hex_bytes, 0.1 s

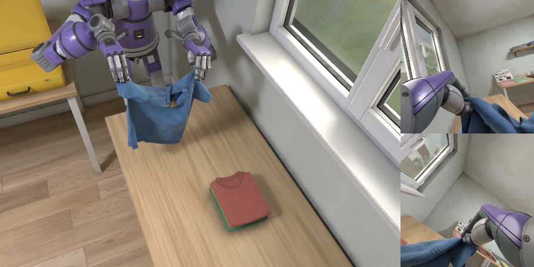R -228 749 848, 27 73 -63, 29 -69 -67, 0, tips 13 45 124, 22 50 126, 3 52 127, -13 47 121. L 15 806 925, 1 73 -69, -52 59 62, 0, tips 16 -38 125, 21 -52 126, 7 -50 125, -12 -47 122. Base. Camera 2013, 3 77 63, 100 -3 0

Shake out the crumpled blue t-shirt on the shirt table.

7F07FD81D7D0801801FFF8008008008008008008008008008008008007A87B77938467AE844FFF800800800800800800800800800800800800800800800
